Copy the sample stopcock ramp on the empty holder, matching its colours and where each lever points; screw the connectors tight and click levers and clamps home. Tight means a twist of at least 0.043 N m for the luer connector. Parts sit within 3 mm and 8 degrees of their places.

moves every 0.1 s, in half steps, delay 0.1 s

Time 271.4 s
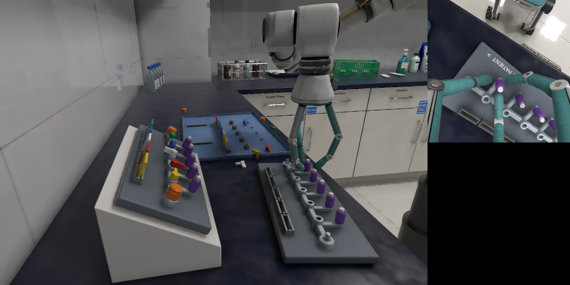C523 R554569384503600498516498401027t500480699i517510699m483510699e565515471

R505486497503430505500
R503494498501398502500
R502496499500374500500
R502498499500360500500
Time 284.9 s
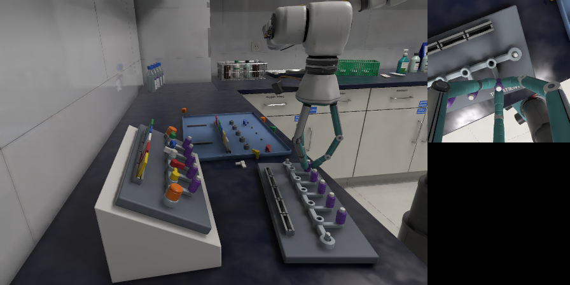C523 R554570384500600500581500558008t500489698i510505699m491506698e557499472

R502500499500600500500i481491492
R502500499500606500500t500513495i478492491m516487492
R502498499501602502500i477494491
R503498498501600502500i476495491m513484492
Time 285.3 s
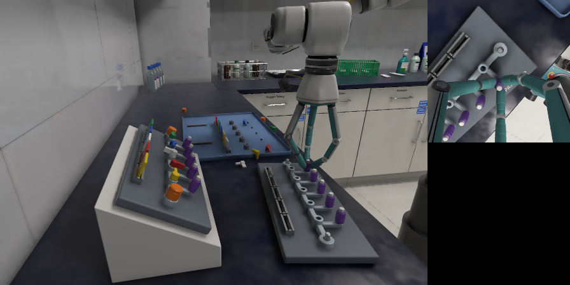C523 R554570384500600500600500509008t500490698i511502698m494508698e559502472

R503498498501598502500t500512496i478498493m510484494
R503498498500596500500t500513495i476498491m511480492
R503498498498596501500t500508497i483504495m505482495
R503498496498596501500t500510496i482505495m506479494
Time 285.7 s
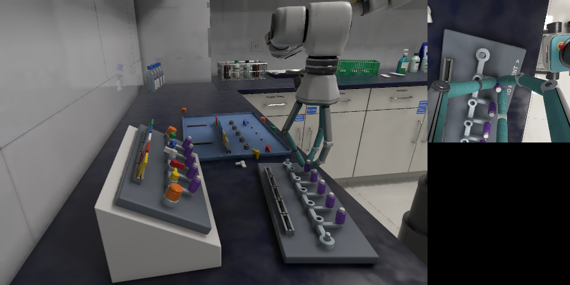C523 R554570384500600501591500459007t500490698i509499697m495510698e560506472

R503498496498598501500t500512496i481506494m507477493
R503498496500598500500t500514495i479505494m509475492
R500498496501598502500i480508494m509474492
R500498496501596502500i481509495m508474492
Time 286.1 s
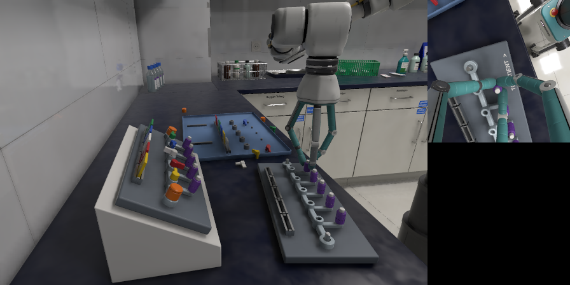C523 R555570384500600500559500419005t500490698i506497697m496510697e563510472

R497498495499596503500t501514495
R495498496499596503500
R495498496499582503500
R494498497500556500500
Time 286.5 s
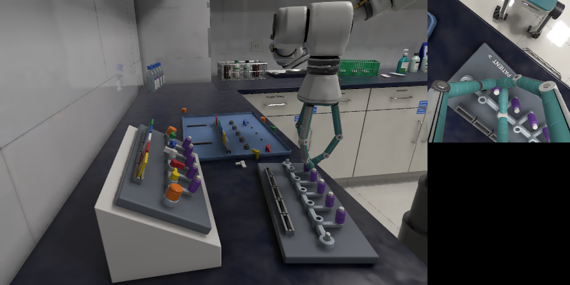C523 R555570384500600500513500401001t500491698i503501697m498508697e565514470

Rt501515495i484505495m506476493
hold
R493500499
R493500499499500503500
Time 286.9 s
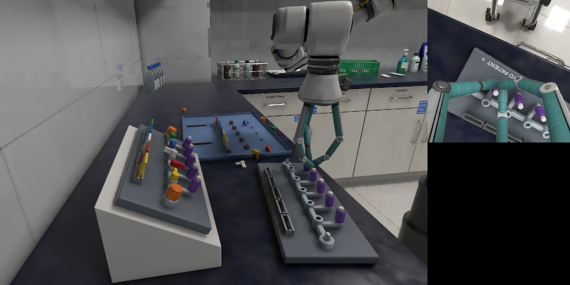C523 R555570384501600500500500400001t500492698i503501696m498508697e565515470

hold
hold
Rt501515494i486493494m504477494
R493500499501488502500t500507497i493496497m504492497
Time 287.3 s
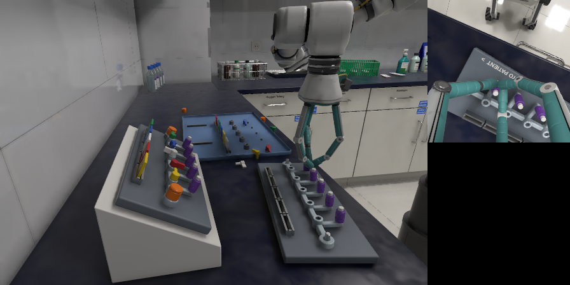C523 R555570384500600500501500400000t500492698i503501696m498508697e565515470

R493500499501466502500t500501500i500501500m500501500
R493500499501456502500t500499500i500502500m499501500
R493500499500464500500t500499500i500502500m497500500
Rt500499500i500502500m497500501
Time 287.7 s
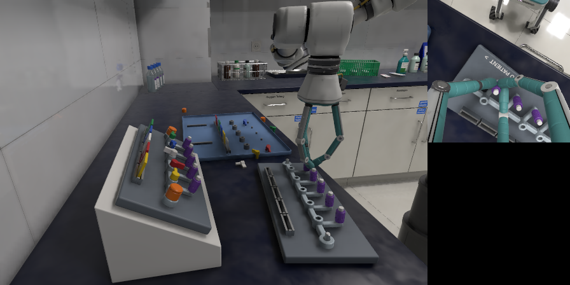C523 R555570384500600501517500402006t500488698i507501697m499510696e564513471

R497498499500490500500t500499500i500502500m496500501
R497498499t500492500i508507501m486501502
Rt500490500i511509501m484502502
Rt500492501i511508502m484500502
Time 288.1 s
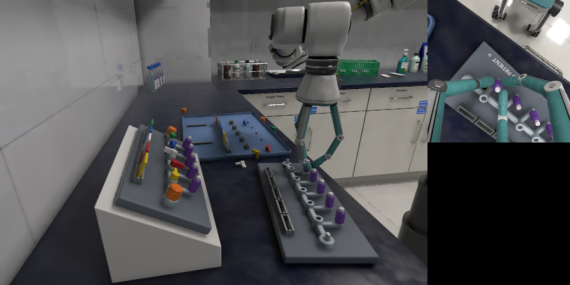C523 R554570384500600501521500402023t500481698i514508698m487512698e564513471

Rt500498501i504503501m495499501
Rt500501501i500500501
R501488502501494502500
R497470506500486500500
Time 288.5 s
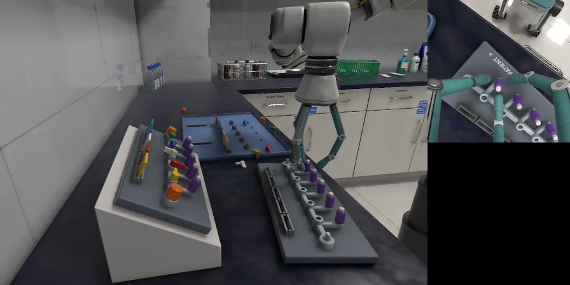C523 R554570384500600501522500402030t500479700i518511700m481511699e564513471

R487458521500462500500t500501500
R473456538500432500500t500508498i491494497m509495498
R460466556500402500500t500502500i498498500m501499500
R451476568500384500500t500505498i494496498m506497498
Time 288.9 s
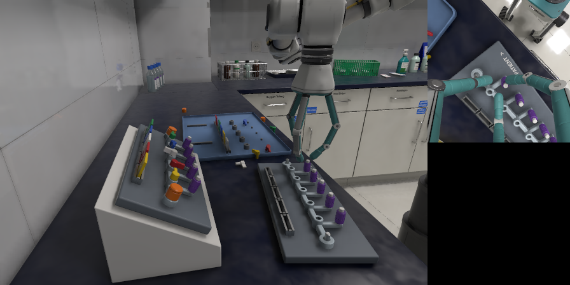C523 R550564389500600500549500413018t500484699i513507698m486508698e562507475

R447484573500374500500t500497501i503502501m498501501
R445490574502370499500
R445492574502370499500
R443494575502368499500m499501501
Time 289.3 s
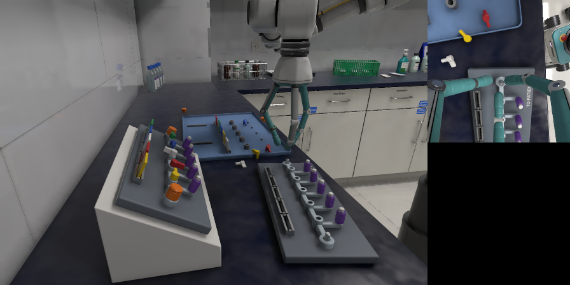C523 R542563400500600500593500462023t500482699i515509699m485509699e562499486

R445494574500372500500
R449498572500376500500
R456506561500394500500
R468516545500418500500
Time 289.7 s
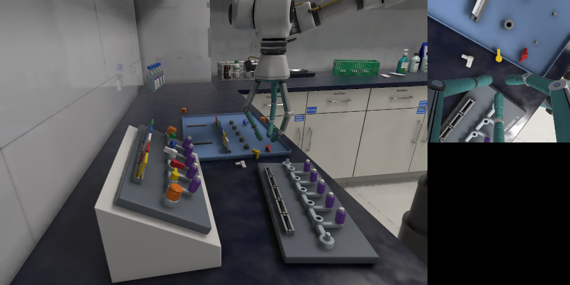C523 R533563411500600500596500527024t500482700i516509699m484509700e563493495

R481520527500448500500
hold
R498508505501488502500
hold
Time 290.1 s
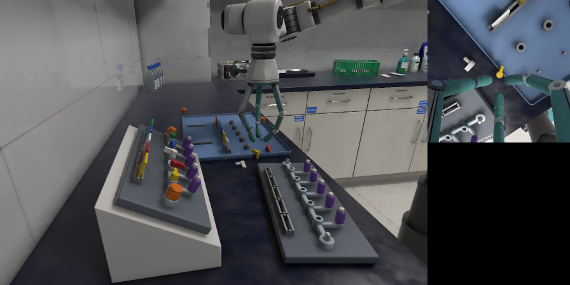C523 R530565415500600500588500548024t500482700i516509699m484509700e564493497

hold
hold
R502520499500500500500
R502540499
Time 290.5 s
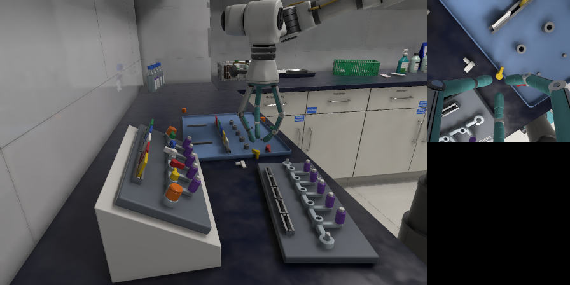C523 R530566415500600500588500548024t500482700i516509699m484509700e564493497

R503558501
R503558501
R503544501
hold
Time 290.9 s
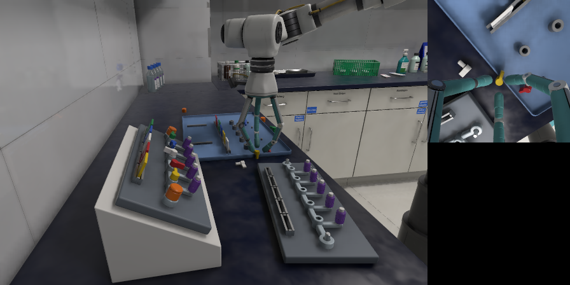C523 R530575415500600501588500548024t500482700i516509699m484509700e565496497

hold
hold
hold
Rt500503500i499499501m503498500
Rt500505500i497498501m505497500
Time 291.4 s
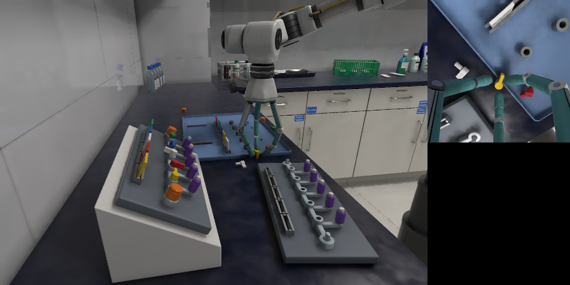C523 R530576416500600500588500548023t500482700i516509699m485509700e566497497

Rt500505500i496498500
Rt500501500i499499500m501499500
Rt500508497i489494496m510494496
Rt500502500i498499500m501499500
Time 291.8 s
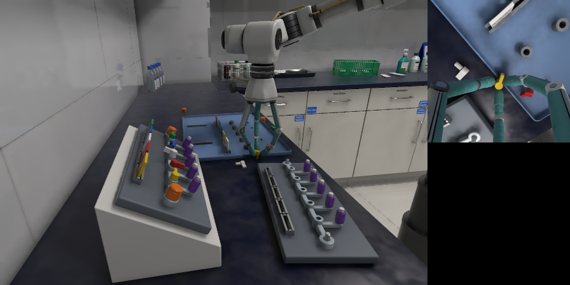C523 R530576416500600500588500548011t500488699i511506699m490506699e566497497

Rt500505498i493496497m507496497
Rt500513495i483490492m517490492
R502494499t500518493i477486489m524486489
R502480499i478487490m522487490
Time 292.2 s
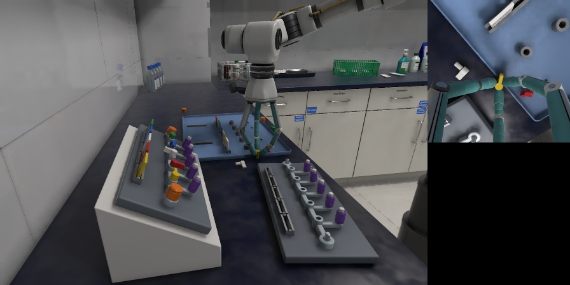C523 R530576416500600500588500548007t500490698i509506698m492505698e566497497

R503464498t500518493i477486489m523487489
R503452498t500517493i477487489m522487489
R503452498i478487490m521488490
R502464499
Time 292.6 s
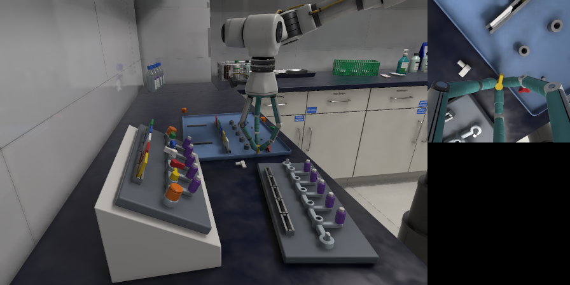C523 R530571416500600500588500548007t500490698i509506698m492505698e565495497

R502478499i477486489m522487489
Ri476485489m523486489
Rt500518493i476485488
hold
